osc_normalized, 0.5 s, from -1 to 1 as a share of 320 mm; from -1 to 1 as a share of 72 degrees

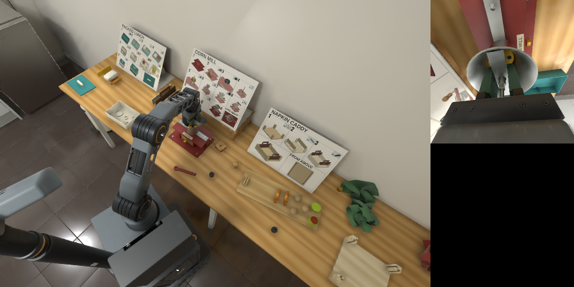R 317 -462 163, 0 0 -100, -25 97 0, 22. Base. Camera -311 -68 1121, 39 -36 -85, -61 -79 5

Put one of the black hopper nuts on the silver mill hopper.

[-0.003, -0.003, 0.001, 0.000, 0.000, 0.000, 0.01, 0.000, 0.000, 0.000]
